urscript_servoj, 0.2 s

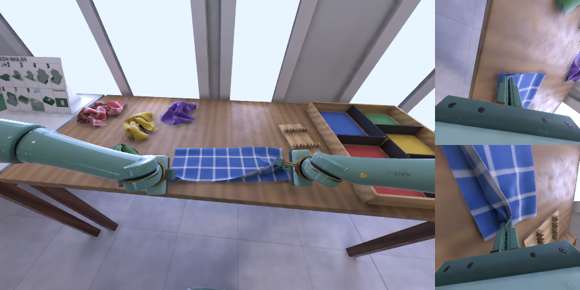R joints 103 52 -118 118 -163 64 -23, 553 -228 29, 60 6 -79, 79 8 61, 2. L joints 109 47 -125 131 -164 82 -8, 473 210 30, 50 5 -87, 86 9 50, 2. Torso joints 236. Base. Head 5 45. Camera 192 7 492, 70 6 -71, 9 -100 0
servoj([1.7898, 0.9151, -2.0612, 2.0672, -2.8483, 1.1173, -0.3952]) # right
rq_move(250) # right
servoj([1.8978, 0.8195, -2.1844, 2.2890, -2.8572, 1.4336, -0.1358]) # left
rq_move(251) # left
set_torso([0.236])
set_base([0.000, 0.000, 0.0000])
set_head([0.0855, 0.7871])

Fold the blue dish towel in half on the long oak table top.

servoj([1.7969, 0.9109, -2.0628, 2.0598, -2.8094, 1.1146, -0.4151]) # right
rq_move(255) # right
servoj([1.8881, 0.8166, -2.1830, 2.2767, -2.8493, 1.4233, -0.1383]) # left
rq_move(255) # left
set_head([0.0871, 0.7884])
